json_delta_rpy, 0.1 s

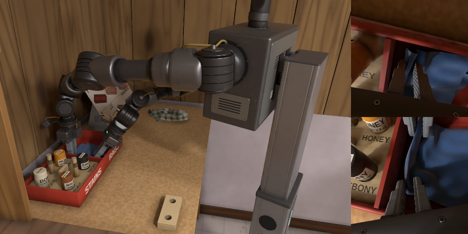R 555 253 47, 43 43 -79, 70 -71 -1, 15. L 652 297 46, -1 0 -100, 39 -92 0, 15. Base. Camera -231 919 683, 48 -77 -42, -84 -54 3

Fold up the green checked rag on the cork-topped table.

{"right": {"position": {"x": -2.3, "y": -0.8, "z": 9.4}}, "left": {"position": {"x": 0.0, "y": 0.5, "z": 6.5}, "rotation": {"roll": 0.0, "pitch": 0.1, "yaw": 0.0}}}
